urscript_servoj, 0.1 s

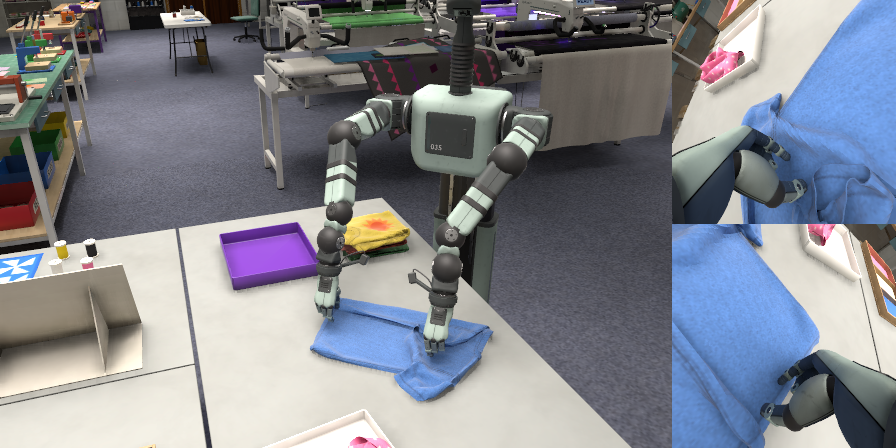R joints 96 2 25 58 24 -20 -23, 591 -134 28, -38 -6 -92, 91 13 -38, 18, tips 13 18 105, 13 60 105, 5 37 62, -8 34 55. L joints 95 4 29 58 31 -13 -12, 606 145 28, -31 -4 -95, -94 -13 31, 17, tips 12 -19 104, 13 -61 105, 6 -36 62, -8 -34 55. Torso joints 798. Base. Camera 1678 496 893, -78 -44 -44, -48 88 -3
servoj([1.6704, 0.0397, 0.4310, 1.0209, 0.4110, -0.3527, -0.3979]) # right
rq_move(200) # right
set_thumb([0.013, 0.018, 0.105]) # right
set_index([0.013, 0.060, 0.105]) # right
set_middle([0.005, 0.037, 0.062]) # right
set_ring([-0.008, 0.034, 0.055]) # right
servoj([1.6498, 0.0713, 0.5146, 1.0167, 0.5331, -0.2223, -0.2160]) # left
rq_move(200) # left
set_thumb([0.012, -0.019, 0.104]) # left
set_index([0.013, -0.061, 0.105]) # left
set_middle([0.006, -0.036, 0.062]) # left
set_ring([-0.008, -0.034, 0.055]) # left
set_torso([0.798])
set_base([0.000, 0.000, 0.0000])

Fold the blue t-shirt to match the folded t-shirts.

servoj([1.7153, 0.0627, 0.4468, 1.0967, 0.3889, -0.2470, -0.3864]) # right
set_index([0.013, 0.061, 0.105]) # right
set_ring([-0.008, 0.035, 0.054]) # right
servoj([1.6911, 0.0932, 0.5072, 1.0879, 0.4813, -0.1308, -0.2499]) # left
rq_move(198) # left
set_thumb([0.013, -0.018, 0.104]) # left
set_index([0.013, -0.060, 0.105]) # left
set_middle([0.005, -0.036, 0.062]) # left
